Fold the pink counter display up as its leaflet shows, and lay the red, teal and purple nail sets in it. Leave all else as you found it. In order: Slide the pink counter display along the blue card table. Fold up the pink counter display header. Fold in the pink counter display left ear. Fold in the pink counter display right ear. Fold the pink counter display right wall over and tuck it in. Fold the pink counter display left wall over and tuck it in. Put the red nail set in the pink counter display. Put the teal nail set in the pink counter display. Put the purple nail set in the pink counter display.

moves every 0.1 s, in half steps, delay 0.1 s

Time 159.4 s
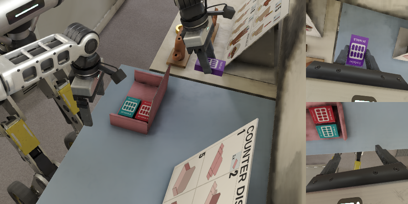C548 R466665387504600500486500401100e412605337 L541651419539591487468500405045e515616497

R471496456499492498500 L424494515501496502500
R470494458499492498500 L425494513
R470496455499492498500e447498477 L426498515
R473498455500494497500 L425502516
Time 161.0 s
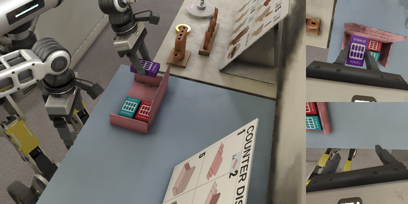C548 R457664374507600500493500400100e397606330 L501667429539591488469500405045e515618498

L503564497
L503564497
L502540499
L500514500
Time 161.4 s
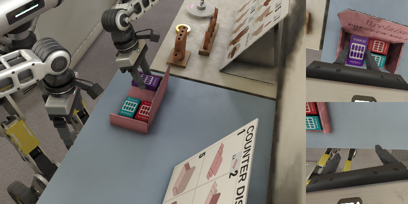C548 R458664374507600500493500400100e397606330 L501679428539591488469500405045e516625498

hold
hold
hold
L500504500
L503508500
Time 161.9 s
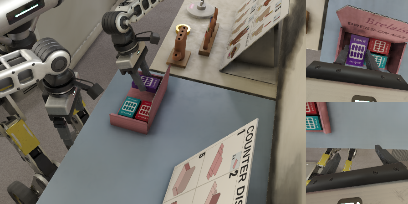C548 R457664374507600500493501400100e397606330 L501679428539591488469500405045e515625498

L503512500
L503512500
L503512500
L503510500
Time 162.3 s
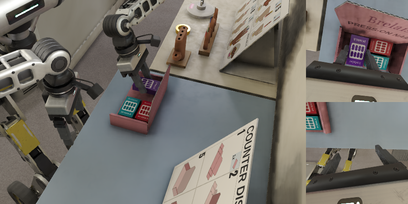C548 R457664374507600500493501400100e397606330 L502682428539591488469500405045e515627498

L503510500
L502510499e501498502
L500512500
L500510500
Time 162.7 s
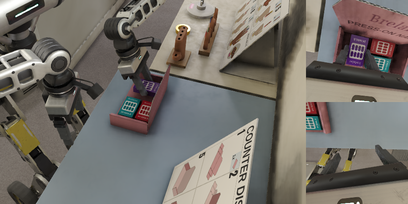C548 R457664374507600500493500400100e397606330 L502684428539591487469500405045e515627498

L501510502
L501510502
L501510502
L503510500
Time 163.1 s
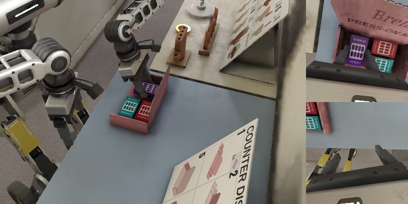C548 R457664374507600500493501400100e397606330 L503687428539591488469500405045e515628498

L503512500
L502512499
L502512499
L500512500
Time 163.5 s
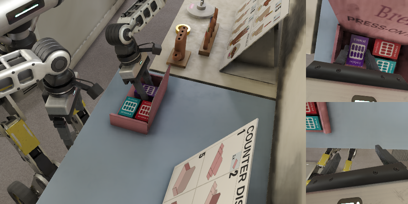C548 R457664374507600500493501400100e397606330 L503689428539591488469500405045e515629498

L500512500
L500500500
hold
hold
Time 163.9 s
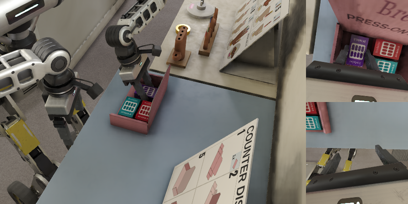C548 R457664374507600500493501400100e397606330 L503690428539591487469500405045e515630498

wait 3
L500500500500500500514
L500498500500500500506
L500498500500500500496
L500496500501500502497
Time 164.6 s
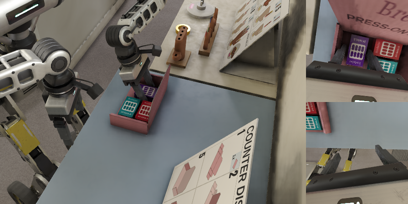C548 R457664374507600500493501400100e397606330 L503690428539591487469500405052e515630498

L498490501
L498480501501500504500
L496470501
L496460501501500504500
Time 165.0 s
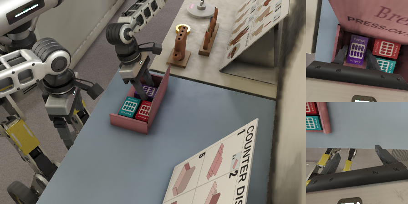C548 R457664374507600500493501400100e397606330 L503687428537592488469500405051e515628499

L494456500501500504500
L493454501502498506500
L491454502502500506500
L491452505504500507540
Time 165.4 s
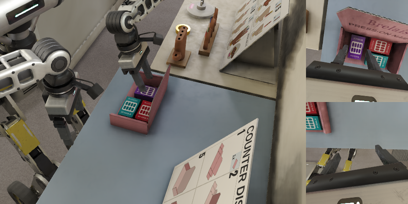C548 R457664374507600500493501400100e397606330 L501677429533594489470500405051e515623499

L490454506503500510540
L490458506505500512540
L490462506505500512520e498474501
L488462507503500510500
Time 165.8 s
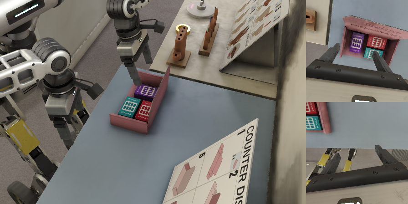C548 R457664374507600500493501400100e397607330 L499667430526596492469500405104e515618500

L486462509502500512500
L486462512503500513500
L486464512505500512500
L486468512505500512500
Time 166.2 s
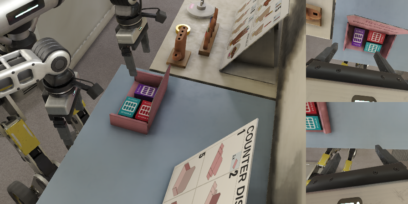C548 R457664374507600500493501400100e396607330 L496659432517598494469500405104e515615501

L483472511503500510500
L483476511503500510500
L490486506
hold
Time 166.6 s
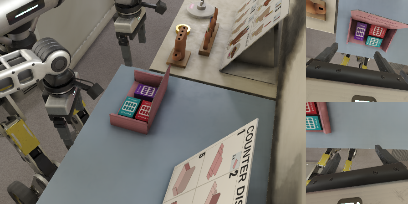C548 R457664374507600500493501400100e396607330 L493653434510599497469500405104e515613501

hold
hold
hold
hold
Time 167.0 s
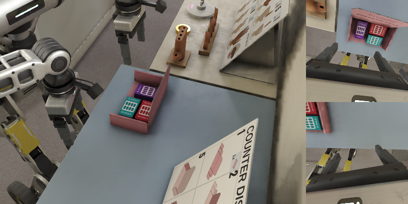C548 R457664374507600500493501400100e396607330 L493653434510599497469500405104e515613501

hold
hold
hold
hold
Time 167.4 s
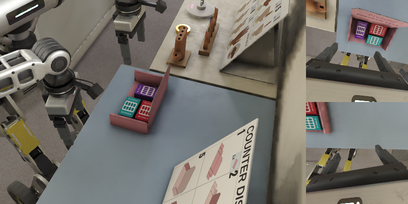C548 R457664374507600500493501400100e396607330 L493653434510599497469500405104e515613501

done
